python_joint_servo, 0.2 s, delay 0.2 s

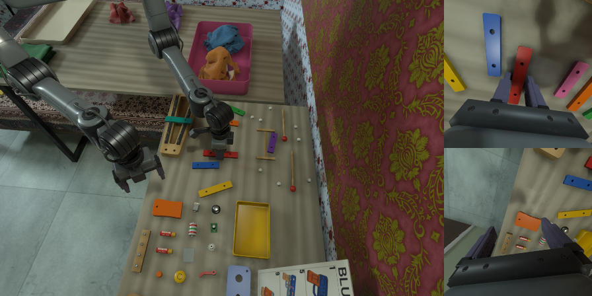R joints 28 -15 -26 66 0 -98 29, 533 32 945, 0 0 -100, 0 100 0, 94. L joints 7 0 6 80 18 -87 38, 462 306 818, 0 0 -100, -88 48 0, 32. Torso joints 567. Base. Camera 928 108 1618, -50 22 -84, 41 91 0
right.servo_j([0.491, -0.260, -0.448, 1.151, 0.000, -1.702, 0.514])
right.gripper.move(0.094)
left.servo_j([0.119, -0.004, 0.100, 1.398, 0.313, -1.514, 0.660])
left.gripper.move(0.032)
torso.move(0.567)
base.move(0.000, 0.000, 0.000)

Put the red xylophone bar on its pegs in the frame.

left.servo_j([0.121, -0.008, 0.106, 1.382, 0.311, -1.497, 0.658])
left.gripper.move(0.000)
